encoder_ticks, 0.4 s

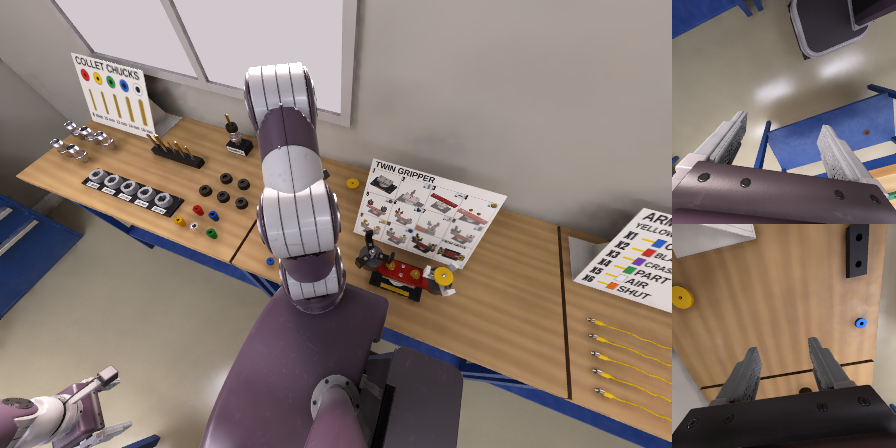R joints 59 4 51 92 0 33 -58, 236 -479 220, 0 0 -100, 2 100 0, 60. L joints 1 15 42 99 0 24 56, 395 195 183, 0 0 -100, -84 54 0, 89. Torso joints 855. Base. Head -69 61. Camera -37 -62 864, 17 -46 -87, -93 -36 0
2717,2094,2625,3093,2050,2427,1394,60,2062,2219,2526,3173,2048,2320,2689,89,855,0,0,2048,1261,2738

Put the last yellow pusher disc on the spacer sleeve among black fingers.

2820,2275,2614,2947,2053,2404,1530,60,2061,2221,2526,3171,2048,2321,2690,89,855,0,0,2048,1262,2738
